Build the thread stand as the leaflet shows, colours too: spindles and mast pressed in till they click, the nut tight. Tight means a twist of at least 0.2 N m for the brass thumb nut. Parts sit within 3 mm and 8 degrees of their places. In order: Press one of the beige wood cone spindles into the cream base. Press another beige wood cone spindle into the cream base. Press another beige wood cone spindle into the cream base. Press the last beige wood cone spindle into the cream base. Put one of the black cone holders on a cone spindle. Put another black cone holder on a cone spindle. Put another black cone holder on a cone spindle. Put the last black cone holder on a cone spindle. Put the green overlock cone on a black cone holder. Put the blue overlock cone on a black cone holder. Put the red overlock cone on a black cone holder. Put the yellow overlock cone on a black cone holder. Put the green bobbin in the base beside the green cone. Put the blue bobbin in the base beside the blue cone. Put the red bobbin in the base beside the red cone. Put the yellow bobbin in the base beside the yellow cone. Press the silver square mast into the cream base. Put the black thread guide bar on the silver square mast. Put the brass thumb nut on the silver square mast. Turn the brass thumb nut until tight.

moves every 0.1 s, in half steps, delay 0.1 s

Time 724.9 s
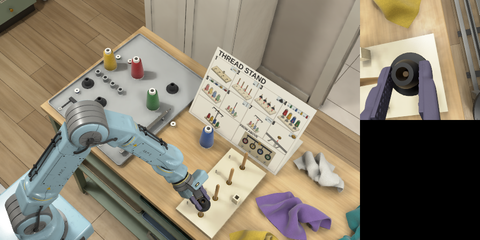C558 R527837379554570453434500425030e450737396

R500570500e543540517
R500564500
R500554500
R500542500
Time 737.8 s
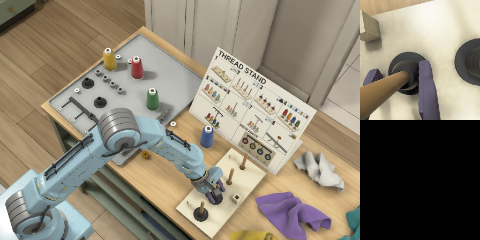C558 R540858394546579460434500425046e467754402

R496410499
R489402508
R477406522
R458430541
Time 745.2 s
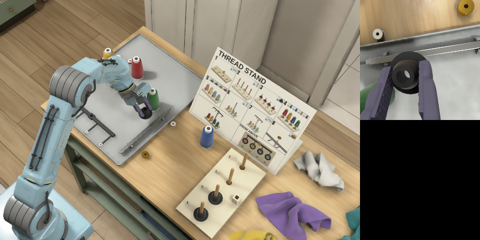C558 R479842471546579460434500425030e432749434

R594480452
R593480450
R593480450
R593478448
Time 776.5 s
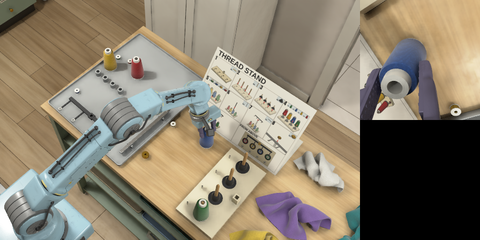C558 R532848453517595474417500444043e467765418

R500498500500500500490
R500482500
R500464500
R500462500
R500472500
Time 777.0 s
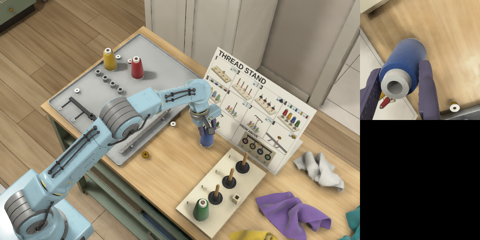C558 R532844453517595474417500444043e466763418

hold
R500496500
hold
hold
R501484484
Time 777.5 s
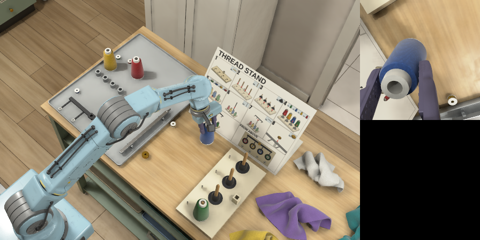C558 R532841453517595474417500444043e465762417

R504468465
R506454438
R508452424
R507448416
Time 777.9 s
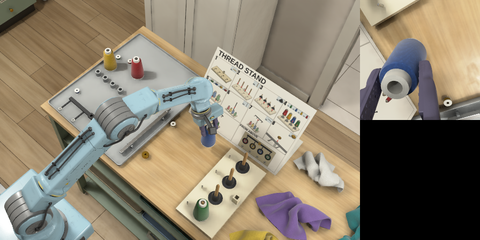C558 R532835446517595474417500444043e464756412

R506446414
R506448414
R506450414
R506450414
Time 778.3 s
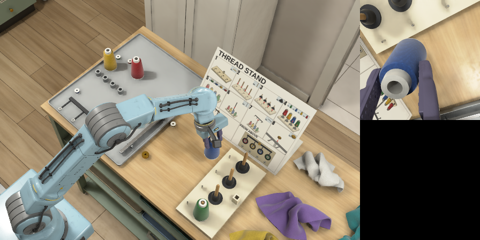C558 R534823427517595474417500444043e460746400

R509450416
R510454413
R509462416
R506476424
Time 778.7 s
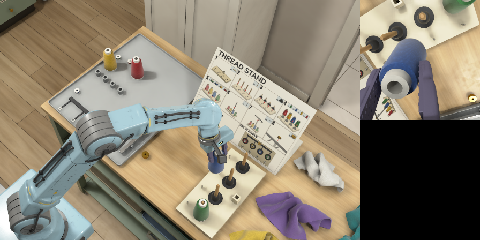C558 R536813408517595474417500444043e456739389

R506492438
R504508465
R502518488
R500514500
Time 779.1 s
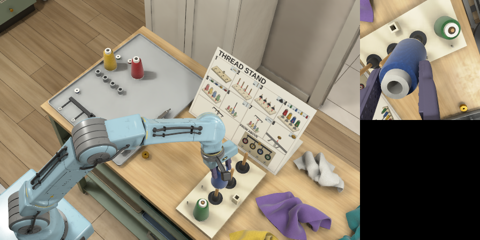C558 R537810394517595474417500444043e455737383

hold
hold
hold
R500522502
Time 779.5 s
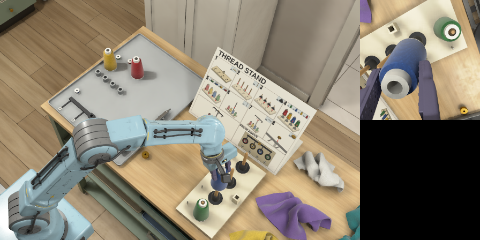C558 R537812394517595474417500444043e455737383

R500546500500500502500
R500566500
R500576498
R500576500
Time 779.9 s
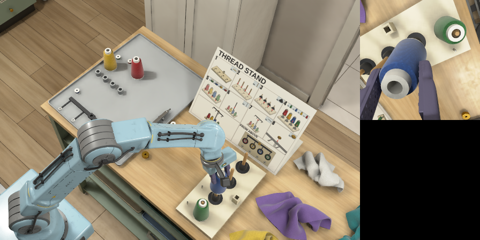C558 R537821394516595474417499444043e458739384

R500572500
R498558500
R498544500
R500532500
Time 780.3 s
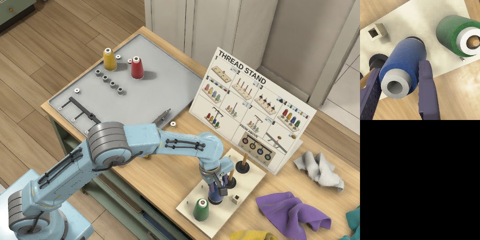C558 R537837394516595474417499444043e463744386

R500524500
R500512500
R500502500
hold
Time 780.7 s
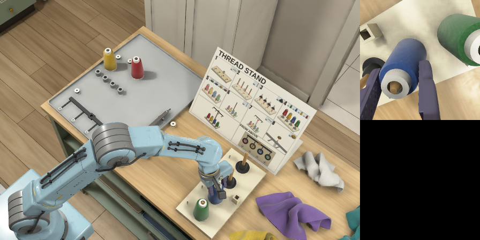C558 R537842394516595474417499444043e465746386

hold
R500502500500500500516
hold
hold
hold
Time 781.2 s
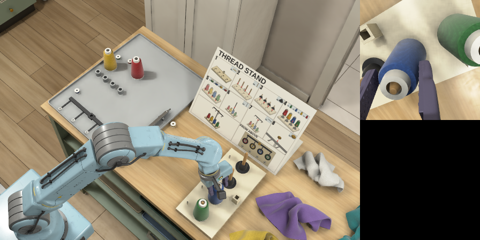C558 R537842394516595474417499444055e465746386

R498486498
R495460497
R486446516498496498500
R472450551498488498500
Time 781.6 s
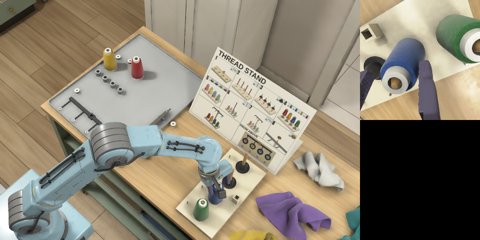C558 R537838394516595474417499444059e464745386

R459468582496482499500
R455480595495480497500
R455494596495480495500
R454498601495478495500e474494541
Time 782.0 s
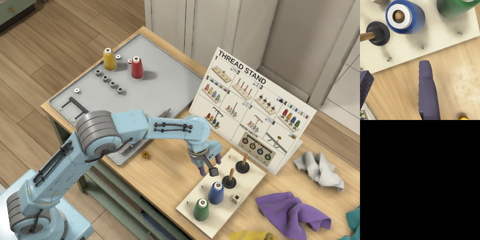C558 R529830409521594474424499435059e456739392

R452500601495478495500
R453500599495480495500
R451500599495478497500
R451502597497478496500
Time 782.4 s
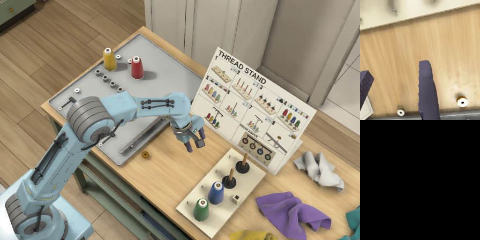C558 R518830432530592474436500423059e450738402

R451502597497480494500
R452500601497478494500
R452498601497478494500
R453498597497478494500
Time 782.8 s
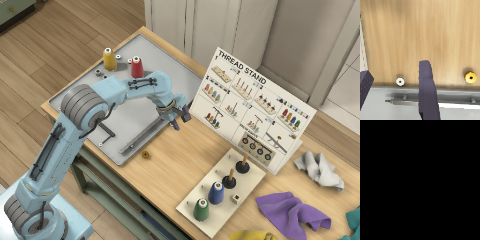C558 R507830454537590478450499414059e444740412

R451500599497478494500
R451502599497478494500
R452502601499478492500
R453502599499478492500
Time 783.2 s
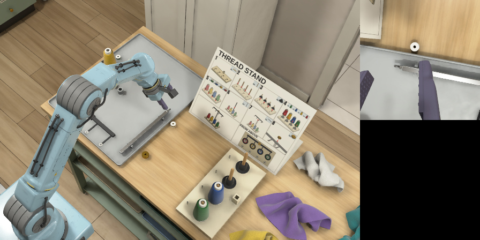C558 R496830475544588483465499406059e439744423

R453502597499478494500
R452500601499478494500
R452500601499478494500
R451500599499478494500
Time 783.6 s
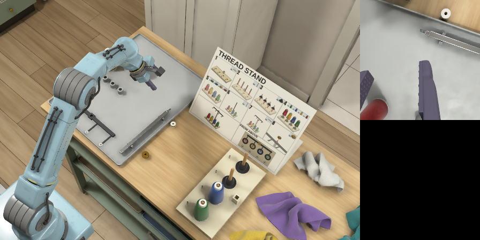C558 R485830498551585490481500402059e433750434

R451500597501480494500
R451500599501478492500
R456502590501480494500
R462506577501484494500
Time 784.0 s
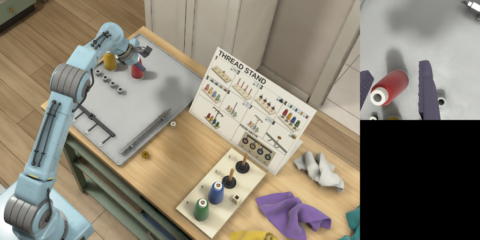C558 R474830520556583498497500400059e427760446

R472514555501488496500
R488524524
R499520504500498500500
R500510500
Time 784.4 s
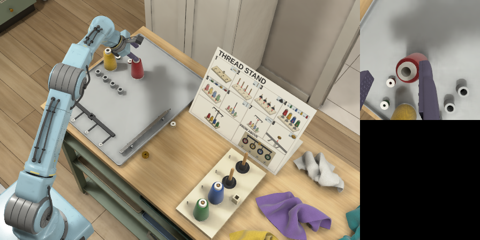C558 R468833531559581504506500400059e423768453

hold
hold
hold
R500520498e510506500
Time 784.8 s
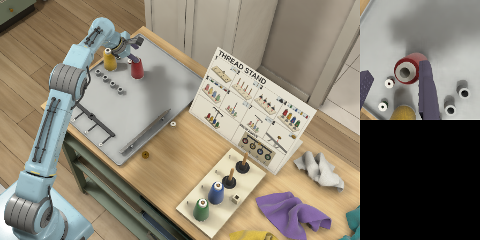C558 R468835532559581504506500400059e423768453

R500540498
R500546500
R499538504
R499532504
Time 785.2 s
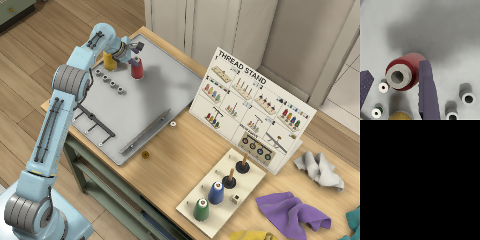C558 R468842531559581504506500400059e424771454

R501522504
hold
R500502500
hold
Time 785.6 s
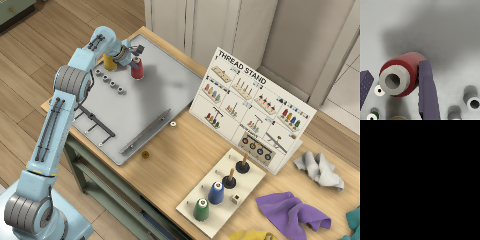C558 R468846532559581504506500400059e425774456

hold
R500500500500500500460
R500500500500500500460
R500500500500500500460
R500500500500500500460
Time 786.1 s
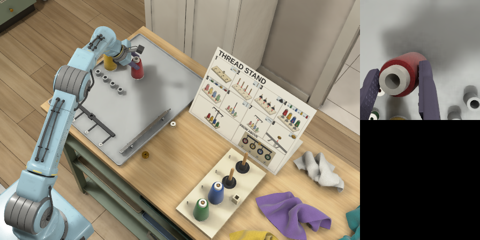C558 R468846532559581504506500400042e425774456

R500500500500500500490
R500500500500500500490
R500490500500500500490
R500472500
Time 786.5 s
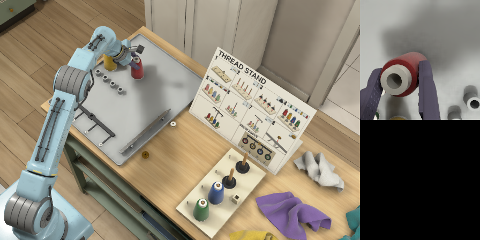C558 R468846532559581504506500400041e425774456

R500462500
R500468500
R500478500
hold
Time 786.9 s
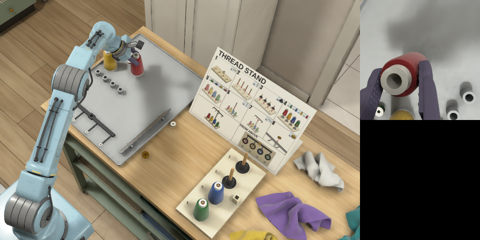C558 R468839532559581504506500400041e424771454

hold
hold
hold
R516488483500504500500
R534478462500508500500
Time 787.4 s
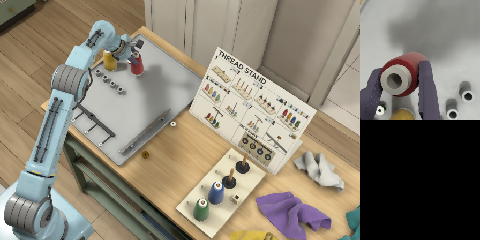C558 R468839532559581504506500400041e424770454

R553474441500512500500
R565478427500514500500
R572478419500516500500
R572476417500518500500
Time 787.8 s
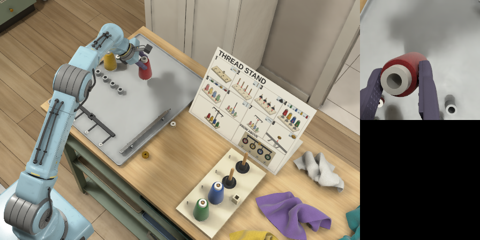C558 R479834520559581499498500400041e429763447

R570478418500518500500
R570478418500516500500
R574476417500518500500
R572476419500518500500e535478456
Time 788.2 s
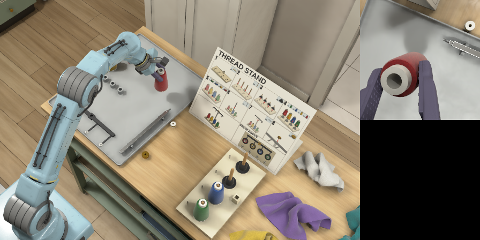C558 R495829502558581491485500401041e435755438

R572478419500516500500
R572478419500516500500
R568478420500516500500
R568476420500516500500
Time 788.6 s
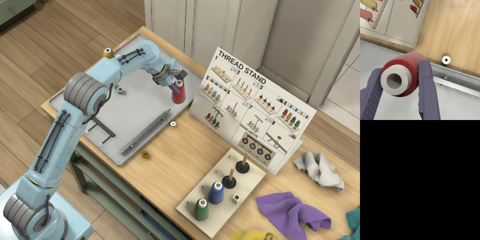C558 R511824484557581484473500404041e443750429

R570476418500518500500
R572478419500518500500
R572478419500516500500
R570478422500516500500
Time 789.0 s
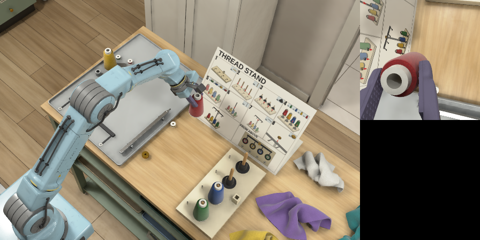C558 R526819466554581477460500408041e449749421

R572476417500518500500
R570476420500516500500
R570476420500516498500
R572480421500516498500
